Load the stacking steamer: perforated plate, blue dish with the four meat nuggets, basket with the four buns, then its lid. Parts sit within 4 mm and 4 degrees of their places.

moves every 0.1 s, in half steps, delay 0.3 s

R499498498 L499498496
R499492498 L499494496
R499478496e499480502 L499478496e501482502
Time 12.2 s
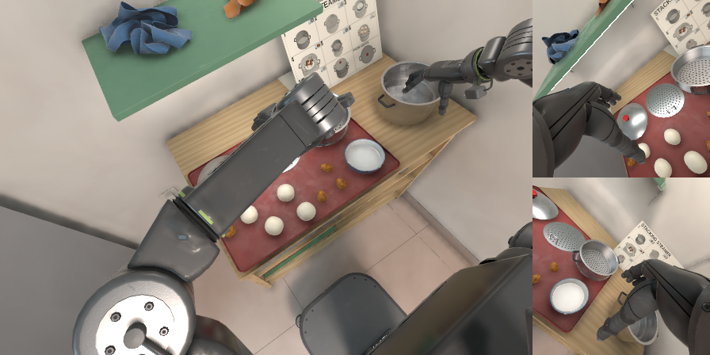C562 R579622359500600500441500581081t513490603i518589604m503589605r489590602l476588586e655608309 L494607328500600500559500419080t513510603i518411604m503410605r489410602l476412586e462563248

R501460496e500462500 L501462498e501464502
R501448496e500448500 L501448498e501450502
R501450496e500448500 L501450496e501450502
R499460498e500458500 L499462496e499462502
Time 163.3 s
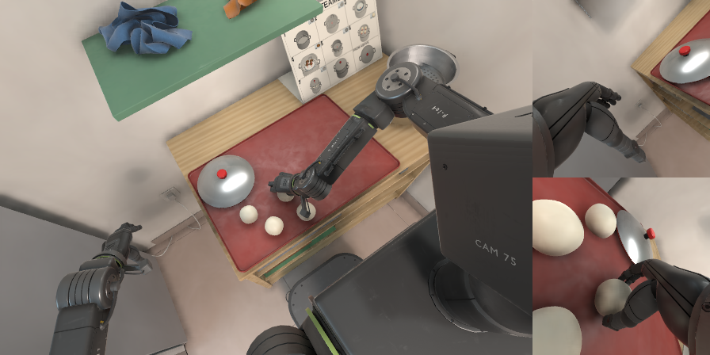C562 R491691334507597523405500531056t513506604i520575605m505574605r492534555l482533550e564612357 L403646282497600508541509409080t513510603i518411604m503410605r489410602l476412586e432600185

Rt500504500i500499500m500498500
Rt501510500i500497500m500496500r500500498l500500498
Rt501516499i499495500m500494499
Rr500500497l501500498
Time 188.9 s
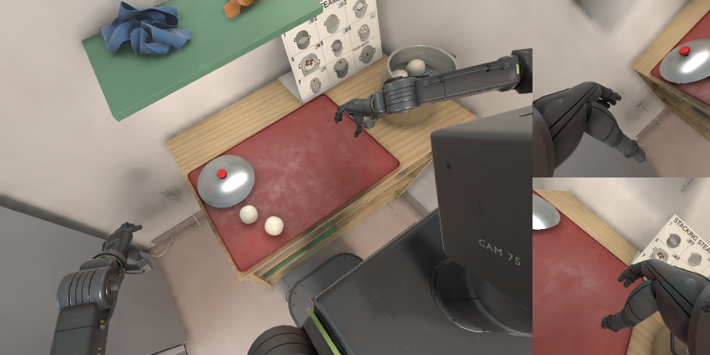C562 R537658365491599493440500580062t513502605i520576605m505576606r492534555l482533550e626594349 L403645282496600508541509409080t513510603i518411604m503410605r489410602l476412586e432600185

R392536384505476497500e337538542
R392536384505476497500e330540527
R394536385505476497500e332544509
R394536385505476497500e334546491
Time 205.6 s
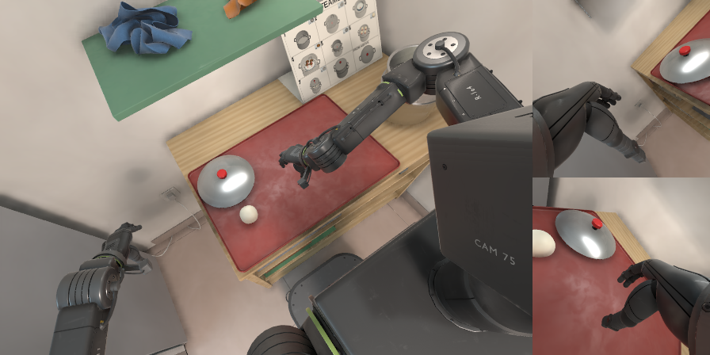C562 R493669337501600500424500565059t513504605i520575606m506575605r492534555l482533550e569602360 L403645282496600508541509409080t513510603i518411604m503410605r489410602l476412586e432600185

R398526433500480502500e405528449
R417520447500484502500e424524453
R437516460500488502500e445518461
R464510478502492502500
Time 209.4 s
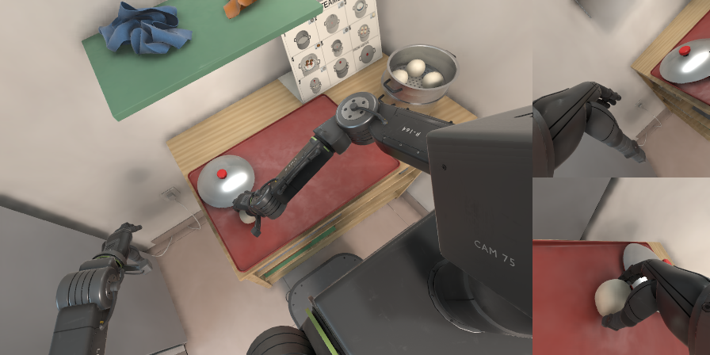C562 R460691316500600500412500547055t513505605i520573606m505571606r492534555l482533550e540617344 L403646282497600508541509409080t513510603i518411604m503410605r489410602l476412586e432600185

R504500499
Rt500499500i500496500
Rt500504500i500500499m500498499
Rt500510500i500498500m500495499r500500498l501500499
Rt500515500i499496500m500493499l501500498
R502494500i499494500r500500497
R502474500t501514500i499493500m500492499l501500498
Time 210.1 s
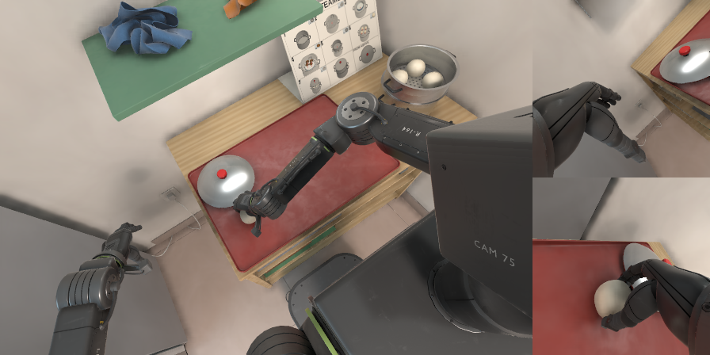C562 R460691316500600500412500547054t513504605i520571605m505570605r492534555l482533549e540617344 L403646282497600508541509409080t513510603i518411604m503410605r489410602l476412586e432600185

R502452500t501513499r500500498l500500498
R502434498r500500498
R502432498r500500498l500500498
R502452498
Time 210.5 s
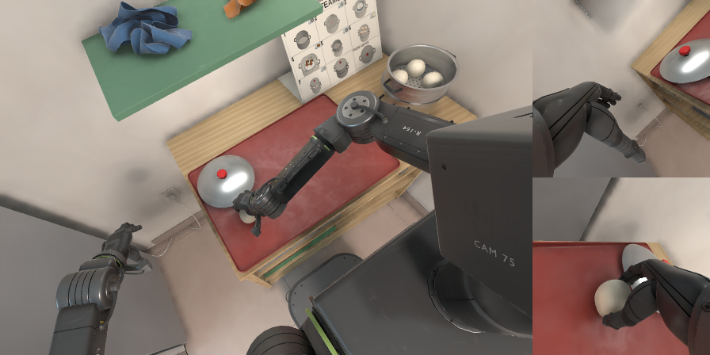C562 R460687316500600500412500547052t513505605i520570606m506569605r492534552l483533547e541615345 L403646282497600508541509409080t513510603i518411604m503410605r489410602l476412586e432600185

Rr500500498l500501498
R502492500
Re496492499
Rr500501498l500501499
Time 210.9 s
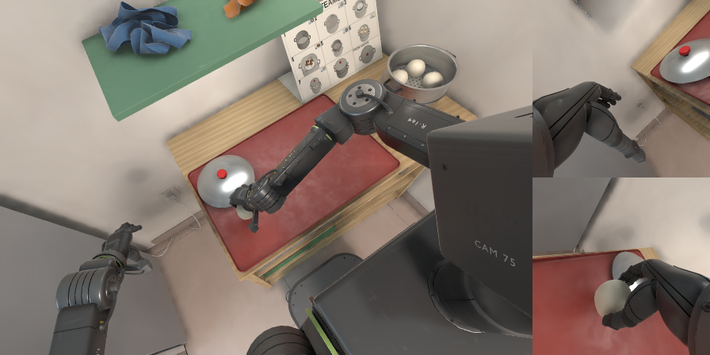C562 R460679316500600500412500547052t513505605i520570606m506569605r492534550l482533545e541611347 L403645282497600508541509409080t513510603i518411604m503410605r489410602l476412586e432600185

hold
hold
R520494511
R540488523500498500500
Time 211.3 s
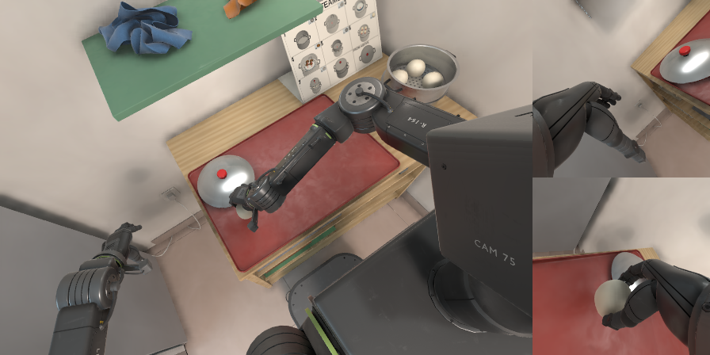C562 R460678316500600500412500547052t513505605i520570606m506569605r492535548l482535543e541610347 L403646282497600508541509409080t513510603i518411604m503410605r489410602l476412586e432600185

R565480539
R583474551500496500500e580470548
R601468563e601460553
R616464570498496500500e622454551
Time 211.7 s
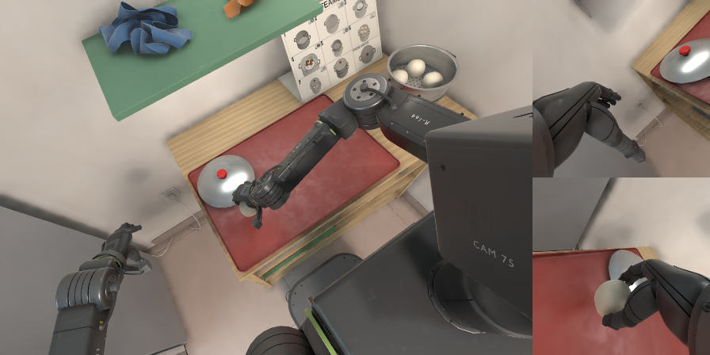C562 R466677320500600500411500546052t513505605i520570606m506569605r492535548l482535543e546608351 L403646282497600508541509409080t513510603i518411604m503410605r489410602l476412586e432600185

R625460576498496500500e642450545
R630460579500496498500e650448533
R632460580500496498500e656448517
R630460579500496498500e660452500
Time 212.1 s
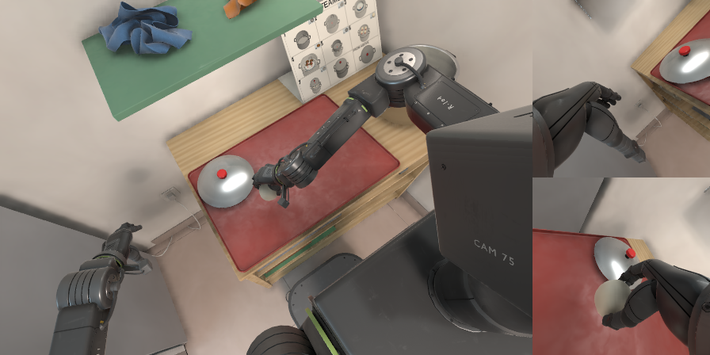C562 R484671332499600500410499544052t513505605i520570606m506569605r492535548l482535543e567601360 L403646282497600508541509409080t513510603i518411604m503410605r489410602l476412586e432600184

R630460579498496498500e661454484
R630460579498496498500e656454468
R630460581500496500500
R630460579500496500500
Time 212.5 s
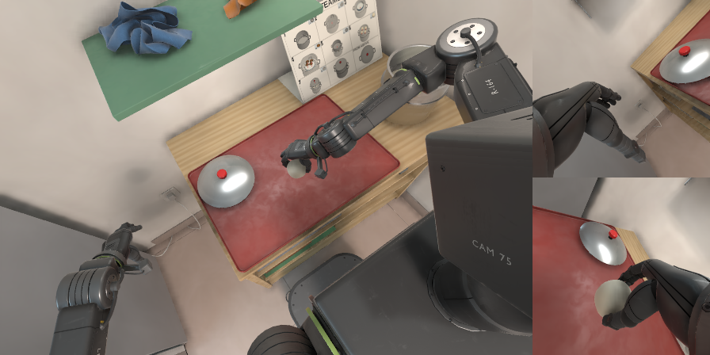C562 R507664347500600501409499542052t513505605i520570606m506569605r492535548l482535543e595593361 L403645282497600508541509409080t513510603i518411604m503410605r489410602l476412586e432600184

R630460581500496500500e641500426
R630460581500494498500
R630460581
R630460581500496500500
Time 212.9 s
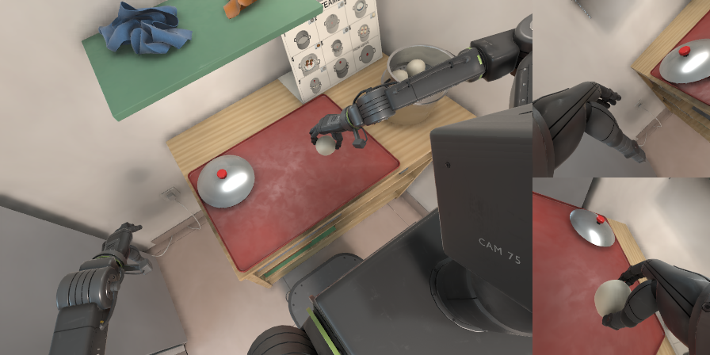C562 R530657361500600500408499539052t513505605i520570606m506569605r492535548l482535543e623588351 L403646282497600508541509409080t513510603i518411604m503410605r489410602l476412586e432600185

R630460581498496500500
R630460581500494500500
R630460581
R630460581500496498500
